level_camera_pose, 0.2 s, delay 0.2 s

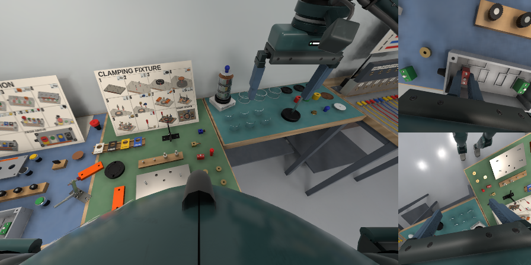R 176 190 271, 0 100 0, -100 0 0, 110. L -747 536 32, 0 100 0, 98 0 22, 15. Base. Head 0 50. Camera 1430, 0 77 64, 100 0 0
R544547318500600500400500500110 L313634258500600500598500522015 B500500500 E500500

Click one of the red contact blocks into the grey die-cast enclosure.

L313635258500600500598500522000 E499500
